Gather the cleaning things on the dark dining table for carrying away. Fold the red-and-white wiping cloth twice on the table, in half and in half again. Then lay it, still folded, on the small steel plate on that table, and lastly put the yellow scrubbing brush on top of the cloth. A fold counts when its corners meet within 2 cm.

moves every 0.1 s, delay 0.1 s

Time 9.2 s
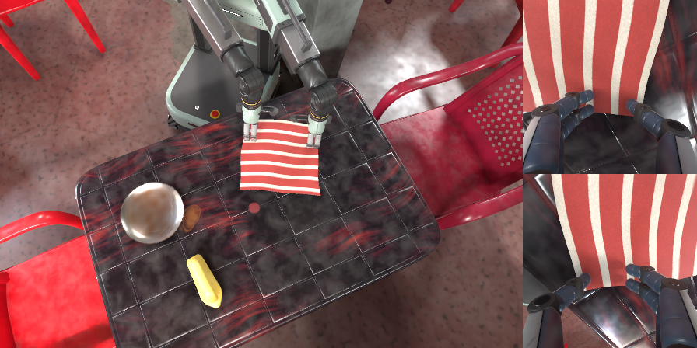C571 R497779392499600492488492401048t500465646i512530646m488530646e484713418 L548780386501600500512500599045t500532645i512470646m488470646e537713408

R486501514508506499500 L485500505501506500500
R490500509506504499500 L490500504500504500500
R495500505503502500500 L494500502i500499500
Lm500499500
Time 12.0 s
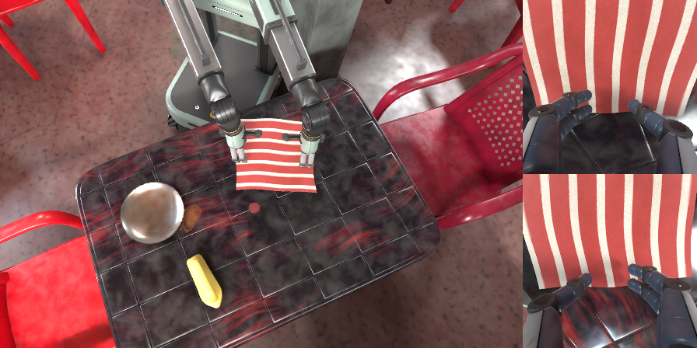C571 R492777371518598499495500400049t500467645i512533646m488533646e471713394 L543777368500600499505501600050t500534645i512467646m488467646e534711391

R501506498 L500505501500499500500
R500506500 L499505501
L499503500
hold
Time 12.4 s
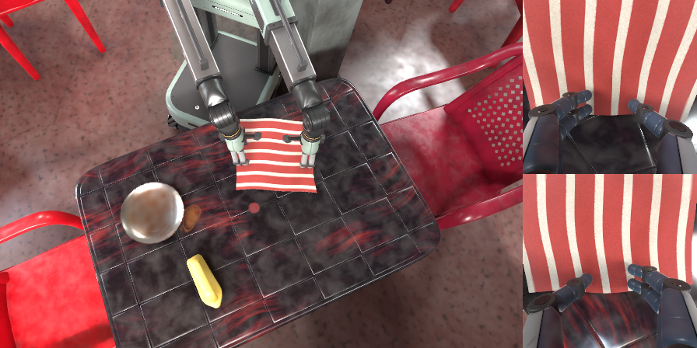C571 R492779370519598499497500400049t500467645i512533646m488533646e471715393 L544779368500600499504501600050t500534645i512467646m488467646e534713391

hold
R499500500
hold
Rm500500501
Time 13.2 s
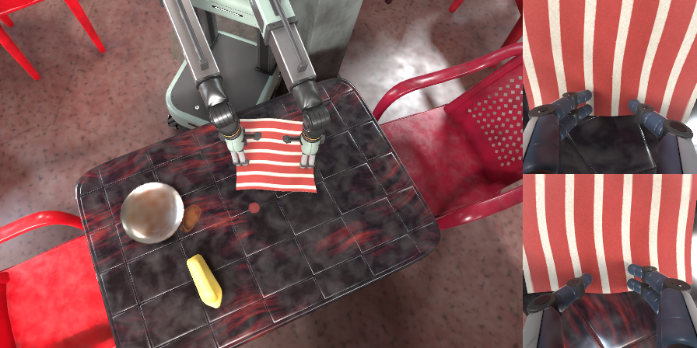C571 R492779370520598498497499400049t500467645i512533646m488532646e471715393 L544780368500600499504501600050t500535645i512467646m488467646e535713391

R499504501
L499503500
R499504502502501502500 L499503500500501500500m500500501
R498504504502502503500m500502501 L498503500500502500500
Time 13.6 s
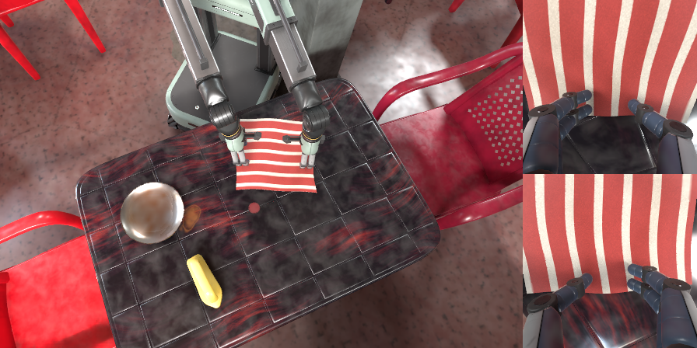C571 R492779370519598498497499400049t500467645i512533646m488533646e471715394 L544780368500600499504501600050t500534645i512467646m488467646e534713391

R497504505502503505500 L497503500500503500500i500500501
R496504507502504506500 L495503500500504500500t500499501
R497504507502505507500 L494503500500504500500m500499501
R497504508502505508500m500499501 L494503500500504500500
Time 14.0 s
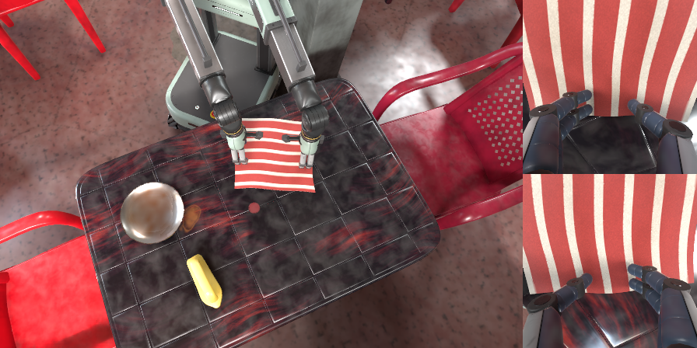C571 R491779372512599498492499400050t500467645i512533646m488535646e474714396 L543780368500600499508501600049t500534646i512467647m488467647e534713391

R497504508502505508500m500498501 L494503500500504500500
R497504508503504507500 L495503500500504500500t500501500
R497504507503504506500m500497501 L495503500500504500500m500499500
R497504505502503505500t500499500m500496501 L496503500
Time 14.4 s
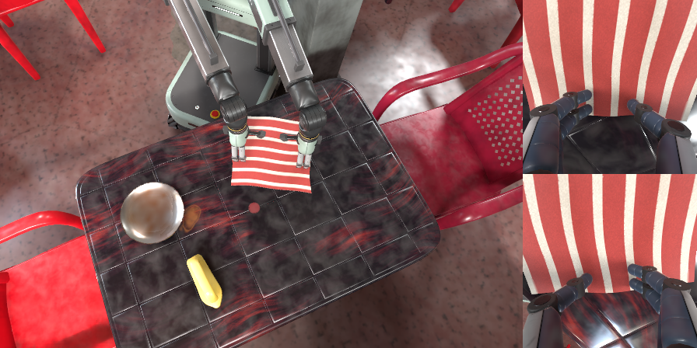C571 R490780374503600499487499401050t500467645i512533646m488535647e478714397 L541780368500600499513501599049t500534646i512467647m488467647e532713391

Rt500499501
Rm500496501 L498503500501501500500
hold
R499504501t500498500 Li500500499
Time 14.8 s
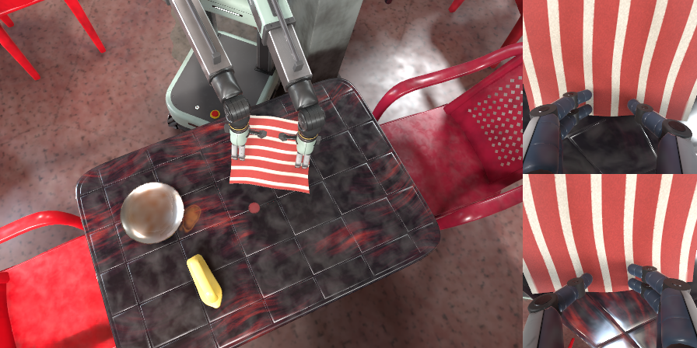C571 R490779375500600499486499401049t500467646i512533646m488533647e479714398 L541780368500600499514501599050t500534646i512467647m488467647e532713391

Rt500498500
Rm500497500
hold
hold
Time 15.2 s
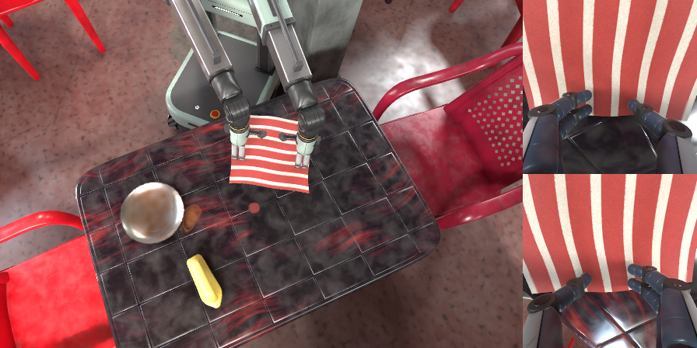C571 R490780375500600499486499401050t500466645i512533646m488533647e479714398 L541780368501600500514500599050t500534645i512467646m488467647e532713391

L499503501
L499503501500500501500
R499504501500500500500t500502500i500497500m500495500 L499504501499500501500t500497500i500503500m500503500
R499504502499500500500t500506499i500495499m500494499 Lt500494499i500504500m500504499
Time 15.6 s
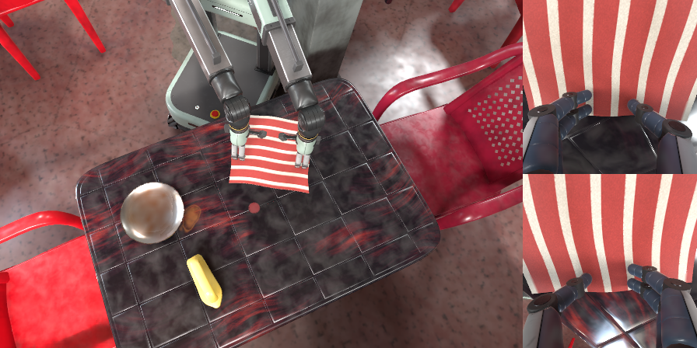C571 R490780375500600499486499401050t500466645i512533646m488532647e479714398 L541780368500600499514501599050t500534645i512467646m488467647e532713391

R499505501t500515497i500489498m500488498 L499503500499500501500t500486497i500510499m500511498
Rt500522494i500484497m500483496 Lt500478494i500516497m500517497
R499504499t500520494i500485497m500484496 L500503499t500480494i500516496m500516496
Rt500515496i500487497m500487497 L500503500t500485496i500513497m500514497
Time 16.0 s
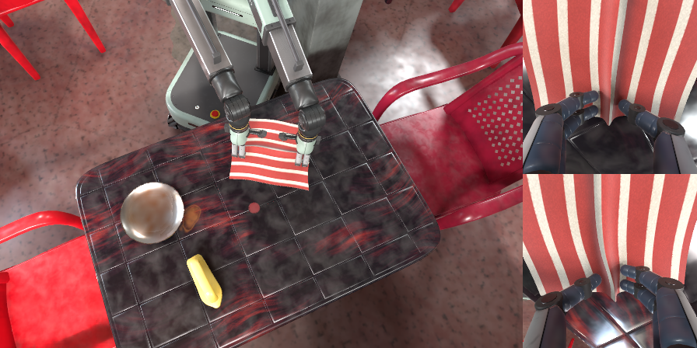C571 R490780375500600498486498401013t500487640i512517643m488516643e479715398 L541780368499600498515502599014t500513640i512482644m488482643e532714392

Rt500509498i500491498m500491498 Lt500490498i500510498m500511498
R499502501499501500500t500504501i500494500m500494500 L499501501i500507499
R499502500t500500502i500498501m500497501 L499502501t500498501i500503501m500504501
R499504500499500500500t500499502i500499501m500498501 Lt500499501m500502501
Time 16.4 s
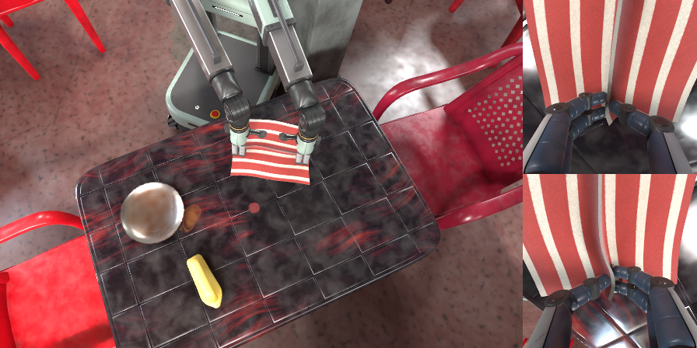C571 R490781375500600497485497401001t500492640i512511643m488510643e479715399 L541781368499600498514502599001t500507640i512489643m488490643e532714392

Ri500498501m500498501 L499503500499500500500t500499501i500502501
Rt500505499i500496500m500495500 L499504500t500495499i500506499m500506499
R499504501499500500500t500506498i500495499m500494499 Lt500494498
Rt500511495i500491497m500490497 Lt500490496i500509497m500510497
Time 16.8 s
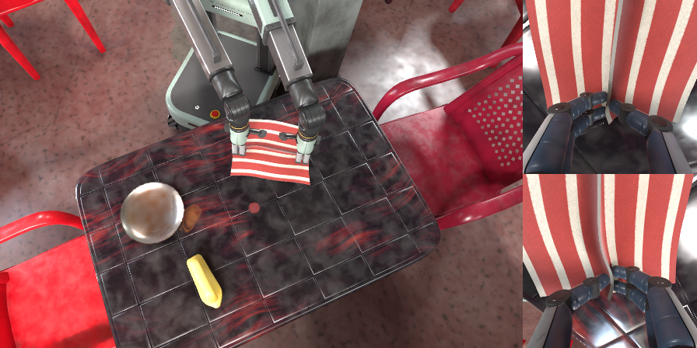C571 R490780375500600496486496401000t500492641i512510644m488509644e479715400 L541780368499600497514503599000t500507641i512490644m488490643e532714393

R499505501499500500500t500512495i500490497 L500504500500500500500t500489496i500510497
Rm500490497 Lm500510497
Ri500490496m500489496 Lt500489495i500511496
R499505500500501500500t500512494 L499504500500500500500t500489495m500511496
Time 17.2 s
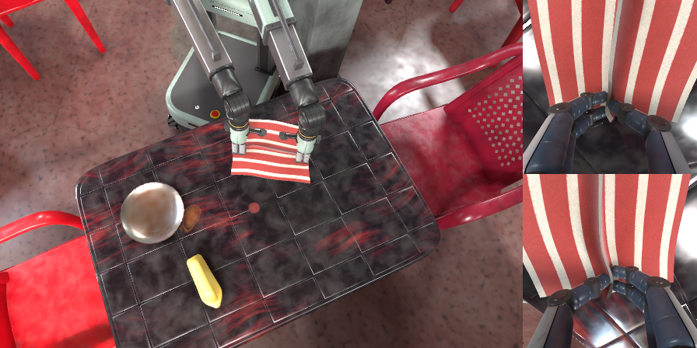C571 R490780375500600494486494401000t500492642i512509644m488509644e479715401 L541780368499600496514504599000t500506641i512490644m488491644e532714393

Rt500513494i500489496
Lt500488495
hold
hold
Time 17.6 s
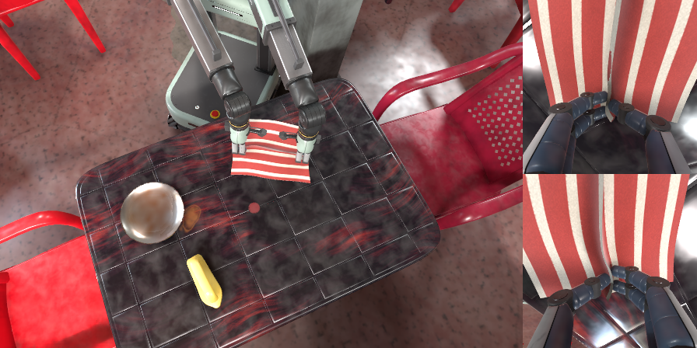C571 R490780375499600494485494401000t500492642i512509644m488509644e479715401 L541780368499600496514504599000t500506642i512490644m488491644e532714394

Lt500488494i500512496
Lm500512496
L499504499
R499504500 L499503499i500512495
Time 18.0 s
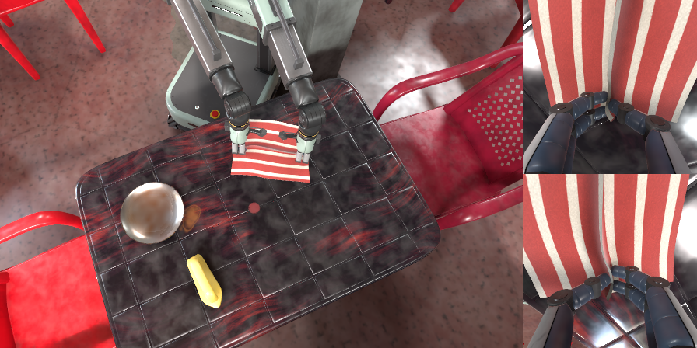C571 R490780376499600494485494401000t500492642i512509644m488509644e479715401 L541780368499600496514504599000t500506642i512490645m488491644e532714394

R499502500 L499501499t500487494m500512495
R499498500m500488496 L499497499i500512495
R499493500 L500492499
R499486499 L500486500i500513495m500512495
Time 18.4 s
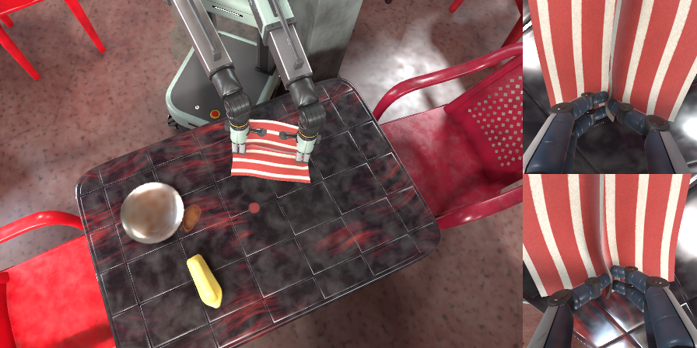C571 R490780376499600494485494401000t500492642i512508644m488508645e479714401 L541779368499600496514504599000t500505642i512491645m488493644e532713393

R499480499t500514493i500489495 L499480500t500487493
R499473496495499501500m500487494 L499473497495500501500m500512495
R498468493489499502500 L498467493488499501500
R498464489484499503500 L498463490483499502500
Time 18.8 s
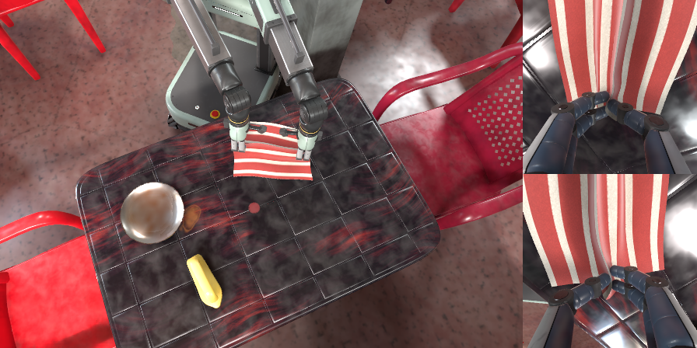C571 R490772374499600491486491401000t500492642i512508644m488508645e479709401 L541772367498600493514507599000t500505642i512491645m488493645e532708394

R497463488482499503500 L497463489481499502500
R498462487482499503500 L498463488481499503500i500513494
R497463488482499502500 L498463488481499503500
R497463487482499502500 L498463488481499502500
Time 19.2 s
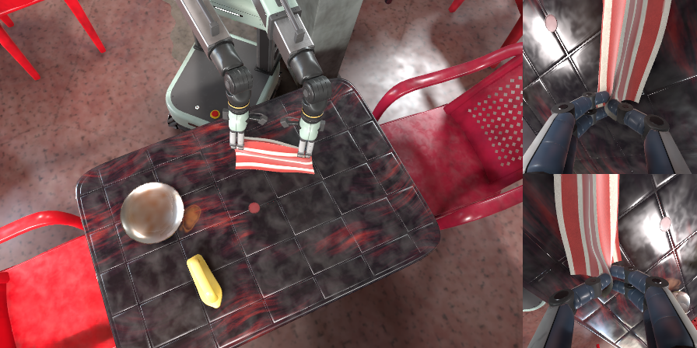C571 R489757369495594467488467407000t500493642i512508644m488508645e480698411 L540757362495594467512533594000t500505642i512492645m488493645e532697405

R497464488482499503500 L497464489482499502500
R498474491487499502500 L498474492487500501500
R499486496 L499486496493500501500
R499496499497500500500
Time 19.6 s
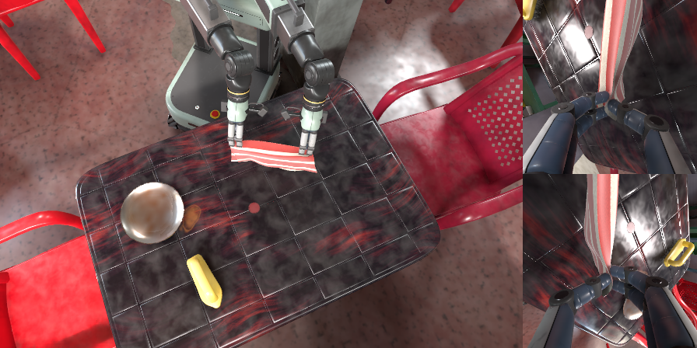C571 R489747365494587452490452413000t500493642i512508644m488508645e480693416 L539747359494587452511548587000t500505642i512492645m488493645e532693410

hold
R499500500
hold
hold
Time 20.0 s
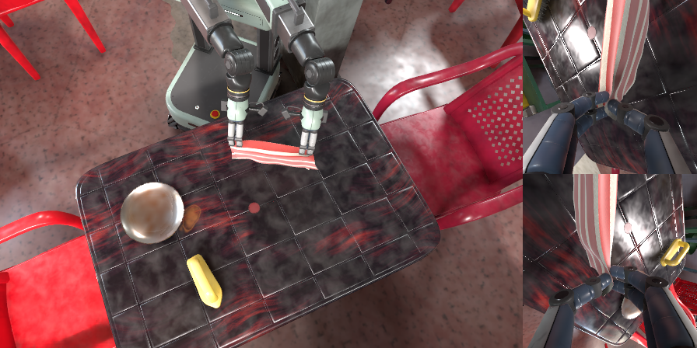C571 R489747365494587450490450414000t500493642i512508644m488508645e480693417 L539747358494587451510549586000t500505642i512492645m488493645e532693411

hold
R498500500 L499500500
hold
hold
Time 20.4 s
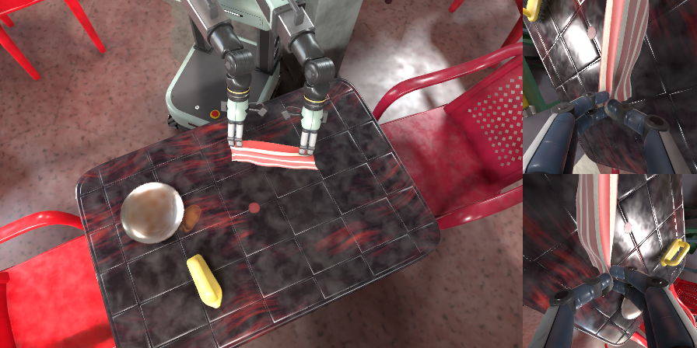C571 R488747365494587450490450414000t500493642i512508644m488508645e479693417 L539747358494587451510549586000t500505642i512492645m488493645e532693411

hold
L499499501
hold
hold
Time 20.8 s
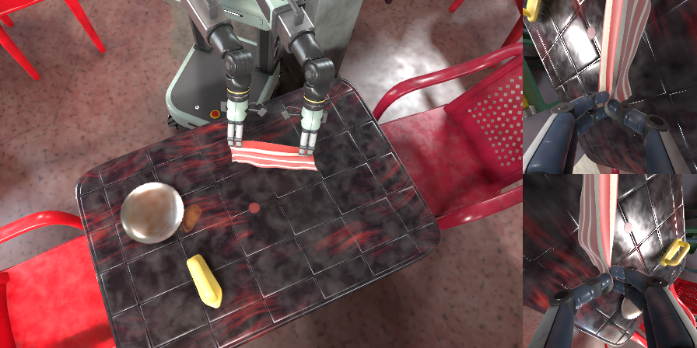C571 R488747365494587450490450414000t500493642i512508644m488508645e479694416 L539747358494587451510549586000t500505642i512492645m488493645e532693411

L499499500
hold
hold
hold
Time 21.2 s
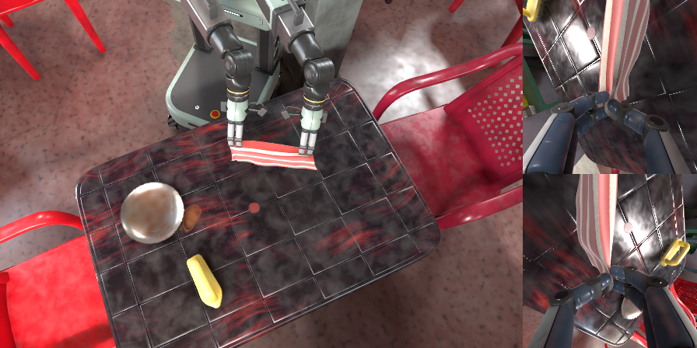C571 R488747365494587450490450414000t500493642i512508644m488508645e479694416 L539747358494587451510549586000t500505642i512492645m488493645e532693411

hold
hold
hold
hold
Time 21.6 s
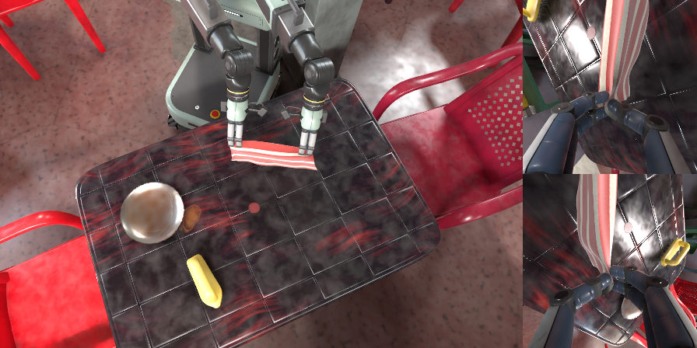C571 R488747365494587450490450414000t500493642i512508644m488508645e479694416 L539747358494587451510549586000t500505642i512492645m488493645e532693411

hold
R500500501 L500500501
R500503507 L500503507
R501507514 L501507514
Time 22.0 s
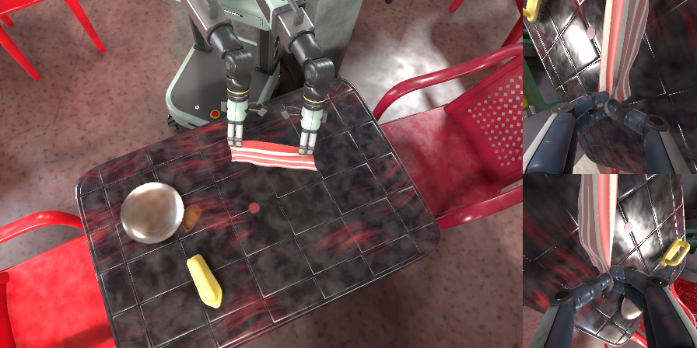C571 R488748365494587450490450414000t500493642i512508644m488508645e479694417 L539748359494587451510549586000t500505642i512492645m488493645e532693412

R502511522501500500500 L501511523
R503515528 L502514529501500499500
R504516532503500499500 L503516532503500499500
R503517533504500499500 L503517532506500499500
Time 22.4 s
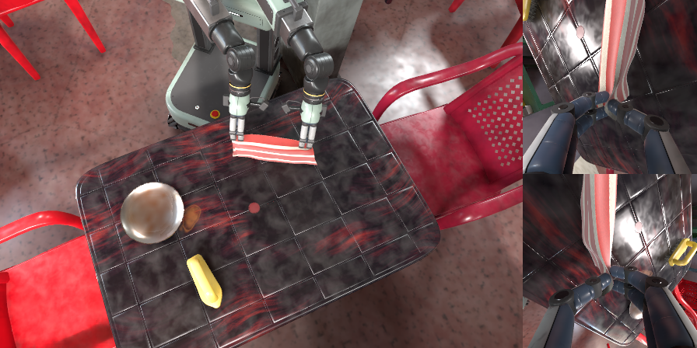C571 R490753375494587452490451413000t500493642i512508644m488508645e480698425 L540753369494588452511548587000t500505642i512492645m488493645e532697420

R503518532506500499500 L503518532509500499500
R503520531507500499500 L503519531512500498500
R503521530507500499500 L503520529513500498500
R503522529507500499500 L503522528513500498500
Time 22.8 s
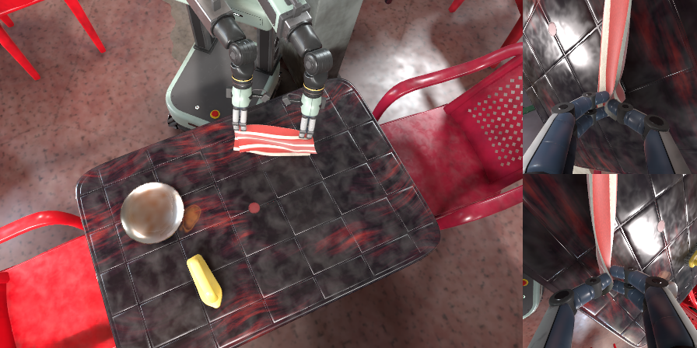C571 R491761386495591458489458410000t500493642i512508644m488508645e480702432 L542760380496593464512537592000t500505642i512492645m488493645e532700424

R503523528507500499500 L503524528513500498500
R503524528508500499500 L503524527512500499500
R502526527508500499500 L502525526511500499500
R502525525507500499500 L502524525510500499500
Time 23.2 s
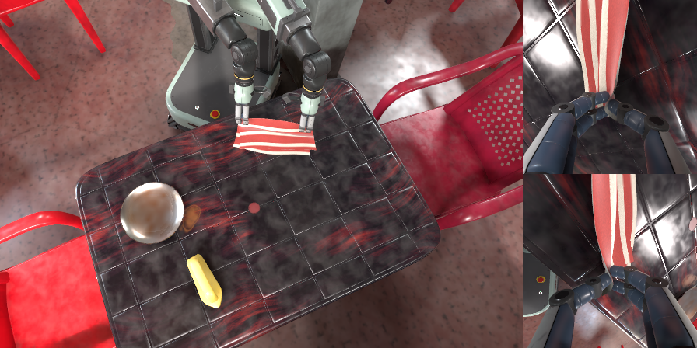C571 R492769396496594466489466407000t500493642i512508644m488508645e480706436 L543769389497597476512524596000t500505642i512492645m488493645e532704425

R502522521506500499500 L502522521509500498500
R502516517505500500500 L502517516507500499500
R501510510503500500500 L501509510505500499500
hold
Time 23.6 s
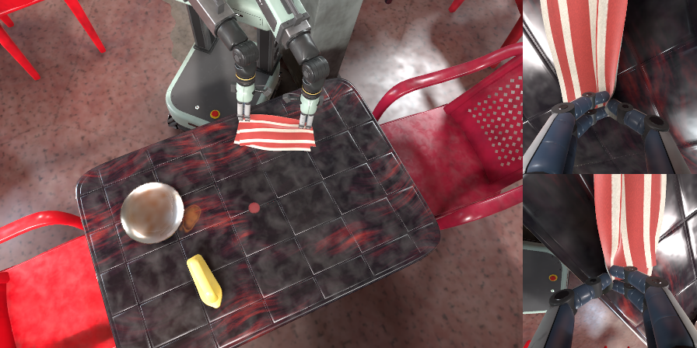C571 R493776403496596473488472405000t500493642i512508644m488508645e480712439 L544776397498599486512514598000t500505642i512492645m488493645e532709426

L499500501
R499499500
hold
hold
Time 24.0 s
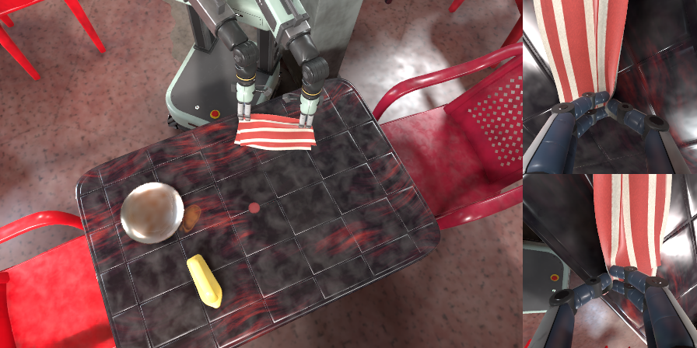C571 R493777404496596473488473404000t500493642i512508644m488508645e481713440 L544777397499599488512512598000t500505642i512492645m488493645e532710426

hold
hold
R500498500
hold
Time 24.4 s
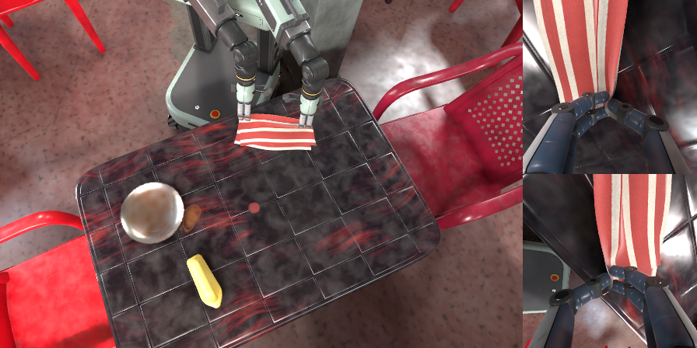C571 R493777404496596473488473404000t500493642i512508644m488508645e481713440 L544777397499599488512512598000t500505642i512492645m488493645e532710426

hold
hold
R498494496501500499500 L499494496
R498489491502500499500 L498488491
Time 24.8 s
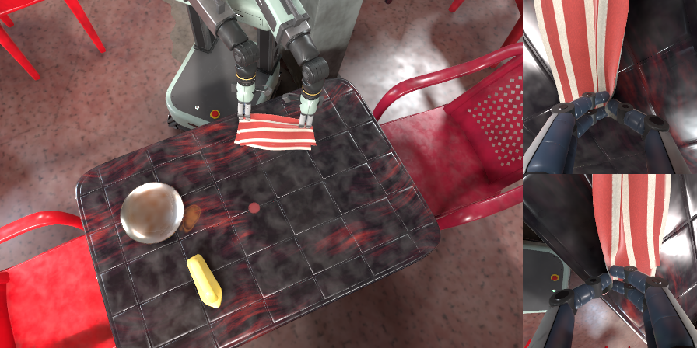C571 R493776403496596473488473404000t500493642i512508644m488508645e481712439 L544776397499599488512512598000t500505642i512492645m488493645e532710426

R497481484503500499500 L498481485501500500500
R496477480503500500500 L497476481502500500500
R496474478504500499500 L497474478503500500500
R496474477504500499500 L496474477503500500500
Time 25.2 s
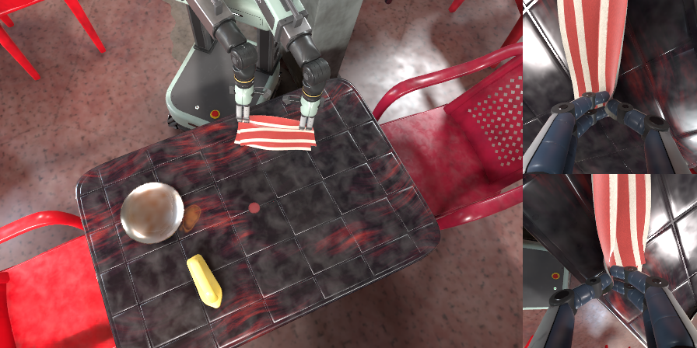C571 R492769397497597477488477403000t500493642i512508644m488508645e480706431 L543769391499599490512510599000t500505642i512492645m488493645e532704419

R496474477505500499500 L497474476505499499500
R496475476507500499500 L497474476507500499500
R496475476508500499500 L497474475510500499500
R496475475509500499500 L496475475511500499500
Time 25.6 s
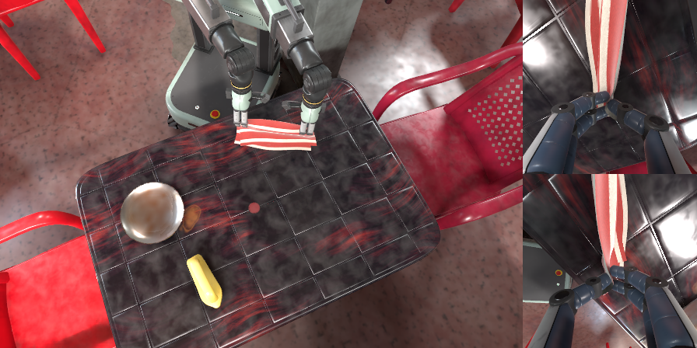C571 R491760388499599485488485402000t500493642i512508644m488508645e479698419 L542760382499600498512502599000t500505642i512492645m488493645e532697406

R496475475509500499500 L496475474512500498500
R496476475509500499500 L496476475511500498500
R496480479508500499500 L496479478510500498500
R497484483507500499500 L497484484508500499500
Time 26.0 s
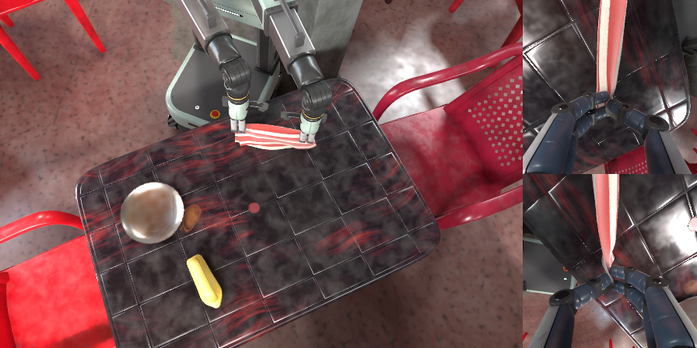C571 R490752380500600496488496401000t500493642i512508644m488508645e479690404 L541751373502599513512487598000t500505642i512492645m488493645e531690389

R498490490 L498490490
L499495496502500500500
hold
hold
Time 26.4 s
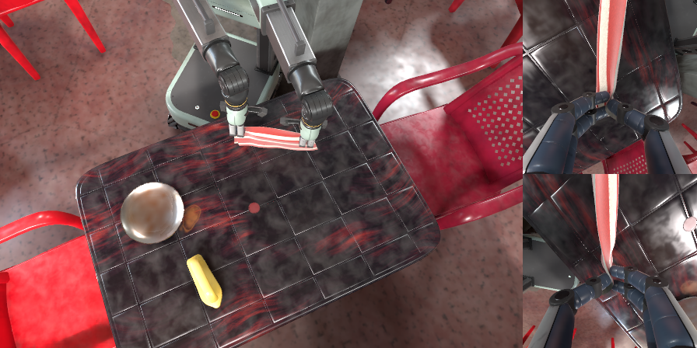C571 R490749377500600500488500401000t500493642i512508644m488508645e478688400 L541749371502599517512483598000t500505642i512492645m488493645e531689384

hold
hold
hold
hold
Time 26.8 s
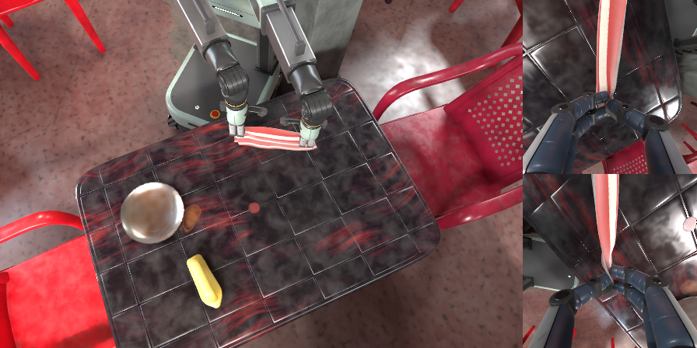C571 R490749377500600500488500401000t500493642i512508644m488508645e478688400 L541749371502599517512483598000t500505642i512492645m488493645e531689384

hold
hold
hold
hold
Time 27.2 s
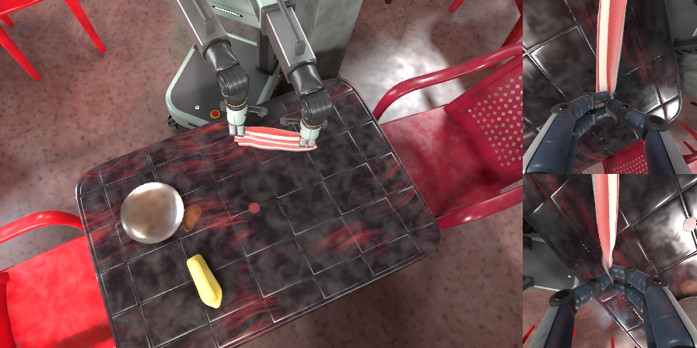C571 R490749377500600500488500401000t500493642i512508644m488508645e478688400 L541749371502599517512483598000t500505642i512492645m488493645e531689384

hold
hold
hold
hold
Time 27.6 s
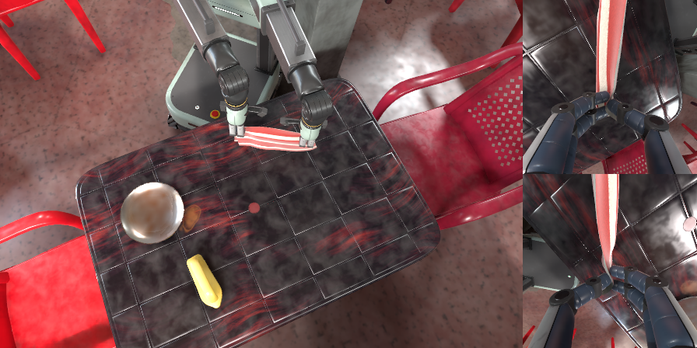C571 R490749377500600500488500401000t500493642i512508644m488508645e478688400 L541749371502599517512483598000t500505642i512492645m488493645e531689384

hold
hold
hold
hold
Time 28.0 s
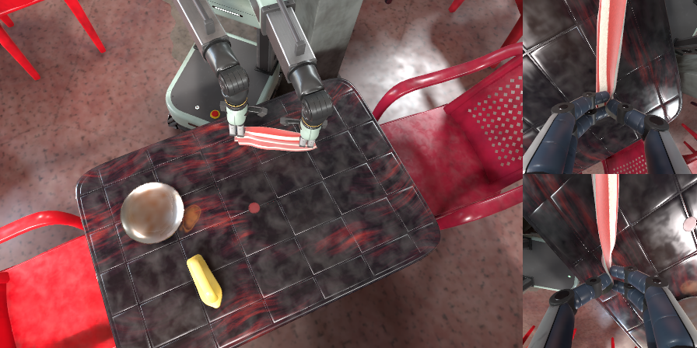C571 R490749377500600500488500401000t500493642i512508644m488508645e478688400 L541749371502599517512483598000t500505642i512492645m488493645e531689384

hold
hold
R500497499499499500500 L501501501507498499500
R502496498498497500500 L502503502513497499500
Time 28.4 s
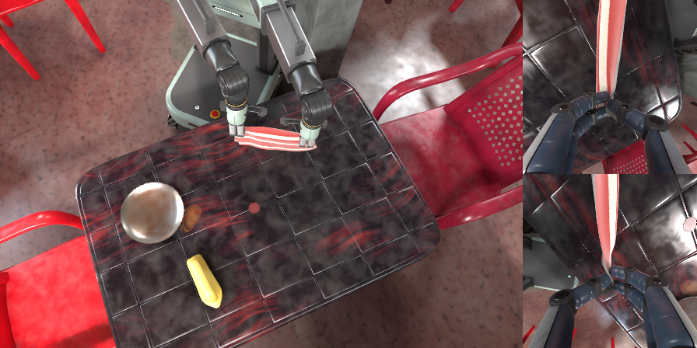C571 R490749377500600500488500401000t500493642i512508644m488508645e479688400 L541749371502598519511481598000t500505642i512492645m488493645e531689383

R503495497497496500500 L503504501518496498500
R503495497497496500500 L503504502518496498500
R503495497497496500500 L503504501518496498500
R503495497498496501500 L503504502517496498500
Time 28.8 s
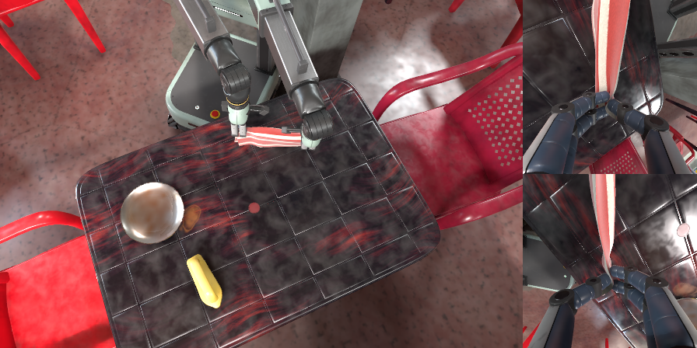C571 R492748376500600496493496400000t500493642i512508644m488508645e480687401 L542751372503591540506460591000t500505642i512492645m488493645e533694372

L502502501512498499500
R500498499499499500500
L499499501502500500500
R499499501
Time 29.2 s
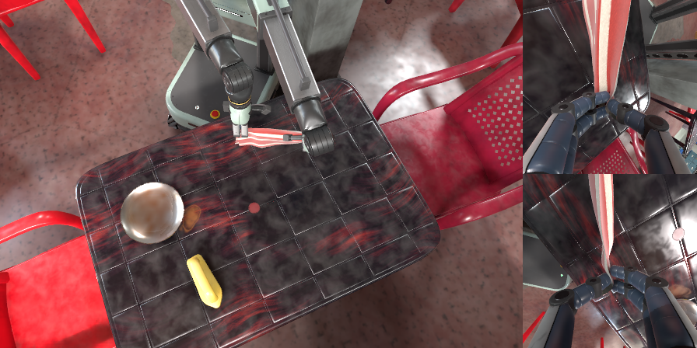C571 R492747375500600495496495400000t500493642i512508644m488508645e481686401 L543752373502587550504450587000t500505642i512492645m488493645e534697366

hold
hold
hold
hold
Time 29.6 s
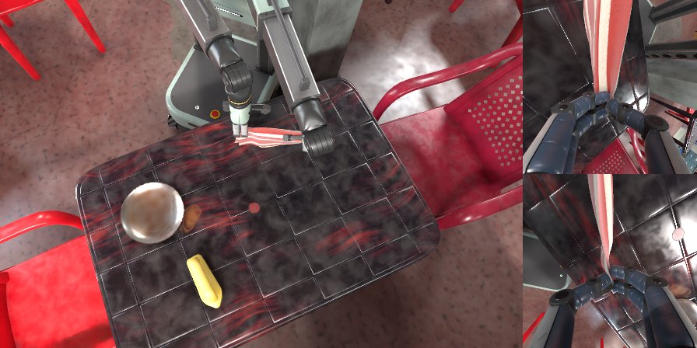C571 R492747375500600495495495400000t500493642i512508644m488508645e480687401 L543752373502586550504450586000t500505642i512492645m488493645e534697366

hold
hold
hold
hold
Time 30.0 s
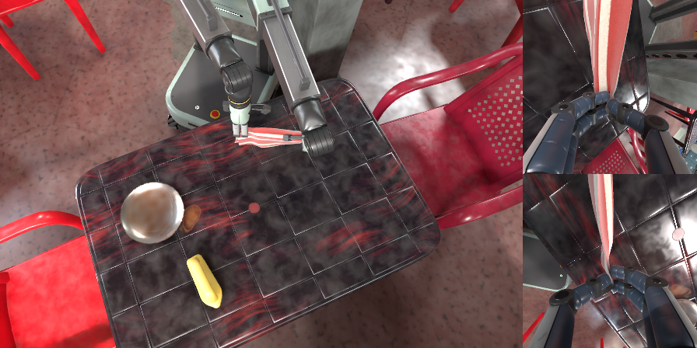C571 R492747375500600495495495400000t500493642i512508644m488508645e480687401 L543752373502586550504450586000t500505642i512492645m488493645e534697366

hold
L499499500499500500500
R498499499498501500500 L498499498494501500500
R498499499496502500500 L498498495488502501500
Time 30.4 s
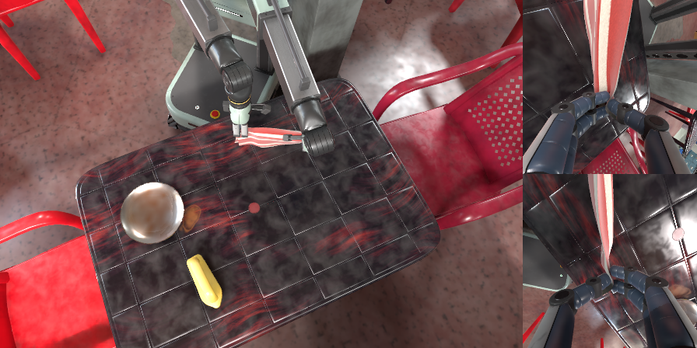C571 R492747375500600494495494400000t500493642i512508644m488508645e480687401 L543752372502588548504452587000t500505642i512492645m488493645e534697367

R497499498494503501500 L497498494484503502500
R497499498494503501500 L497498494482503502500
R497499498494503501500 L496499493482503502500
R497499498494503500500 L496499493482503501500
